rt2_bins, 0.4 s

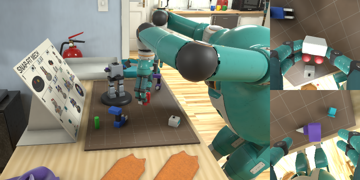R 372 -169 943, -1 0 -100, -27 -96 0, 82, tips 0 -50 145, 12 49 147, -12 48 147. L 451 122 928, 0 0 -100, -44 -90 0, 33, tips 0 24 145, 12 -26 146, -12 -26 146. Base. Camera 512 914 1302, -2 -91 -41, -100 2 1

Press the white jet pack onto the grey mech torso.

0 128 128 128 128 128 128 88 128 128 128 128 128 128 128 128 128 145 111 146 129 128 94 219 128 128 128 128 128 128 128 128 128 128 128 128
